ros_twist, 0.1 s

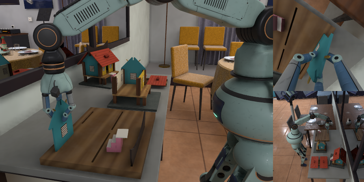R 625 250 92, 0 0 -100, 100 -2 0, 0, tips 0 -9 146, 5 5 145, -5 5 145. Base. Camera 281 782 388, 17 -93 -33, -98 -18 0

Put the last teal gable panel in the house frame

twist: {linear: {x: -0.027, y: -0.089, z: 0.140}, angular: {x: 0.00, y: -0.01, z: -0.22}}
gripper: {position: 0.043}
thumb: {thumb_x: 0.000, thumb_y: 0.000, thumb_z: 0.000}
index: {index_x: 0.000, index_y: 0.000, index_z: 0.000}
middle: {middle_x: 0.000, middle_y: 0.000, middle_z: 0.000}
cmd_vel: {linear: {x: 0.000, y: 0.000}, angular: {z: 0.00}}
